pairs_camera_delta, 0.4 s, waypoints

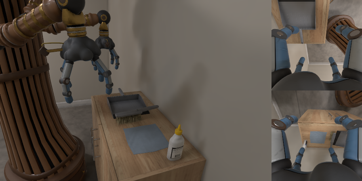R -179 -14 604, 5 90 43, 39 -42 82, 163, tips 0 -93 179, 90 0 179, 0 90 179, -90 0 179. L -205 -170 1070, -5 92 39, -42 34 -84, 163, tips 0 93 179, 89 0 179, 0 -89 179, -89 0 179. Camera 552, 5 -92 -39

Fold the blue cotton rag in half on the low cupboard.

R: position x=+52 y=-11 z=+4 rotation rx=+2.8 ry=+0.8 rz=-6.4 grip=-26 thumb thumb_x=+0 thumb_y=+11 thumb_z=+0 index index_x=-17 index_y=+0 index_z=+0 middle middle_x=+0 middle_y=-17 middle_z=+0 ring ring_x=+17 ring_y=+0 ring_z=+0 | L: position x=+0 y=+0 z=+0 rotation rx=-0.1 ry=+0.0 rz=+0.0 grip=-27 thumb thumb_x=+0 thumb_y=-12 thumb_z=+0 index index_x=-18 index_y=+0 index_z=+0 middle middle_x=+0 middle_y=+18 middle_z=+0 ring ring_x=+18 ring_y=+0 ring_z=+0
